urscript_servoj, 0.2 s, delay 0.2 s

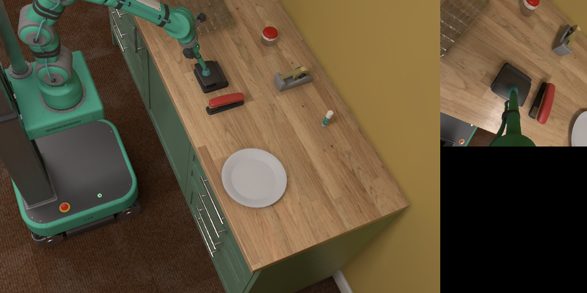R joints 17 -5 25 102 -10 41 110, 586 -164 952, 37 -12 -92, 61 -72 34, 40. Torso joints 480. Camera 10 -1203 2485, 28 42 -87, 91 -40 10
servoj([0.3030, -0.0868, 0.4320, 1.7859, -0.1793, 0.7069, 1.9165])
rq_move(0)
set_torso([0.480])

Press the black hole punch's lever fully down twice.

servoj([0.2970, -0.1157, 0.3924, 1.7753, -0.2174, 0.8007, 1.9054])
